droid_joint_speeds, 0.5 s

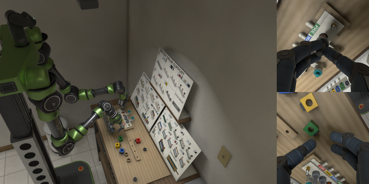R joints -26 -3 112 -34 -87 -124, 455 -104 125, 0 0 -100, -82 57 0, 22, tips 0 -20 146, 12 20 146, -12 20 146. L joints -15 16 88 -25 -78 -135, 590 126 114, -7 -4 -100, 85 51 -8, 1, tips 0 9 145, 12 -9 147, -12 -9 147. Torso joints 759. Base. Camera 172 -1090 1353, 31 70 -65, 92 -38 4

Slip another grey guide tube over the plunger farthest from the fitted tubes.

[0.00, 0.00, 0.00, 0.00, 0.00, 0.00, 0.82, 0.000, 0.000, 0.000, 0.000, 0.000, 0.000, 0.000, 0.000, 0.000, 0.00, -0.01, -0.08, -0.01, 0.08, 0.04, 1.00, 0.000, 0.000, 0.000, 0.000, 0.000, 0.000, 0.000, 0.000, 0.000, 0.000, 0.000, 0.000, 0.000]
